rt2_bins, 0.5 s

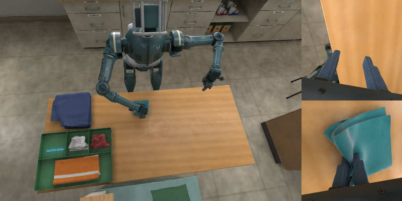R 424 -64 47, -31 0 -95, -95 0 31, 8. L 307 447 176, 1 0 -100, 94 -34 1, 44. Base. Camera 854 -139 1323, -37 12 -92, 11 99 8

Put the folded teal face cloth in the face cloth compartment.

0 126 128 138 128 135 128 254 128 128 128 128 128 128 153 128 128 128
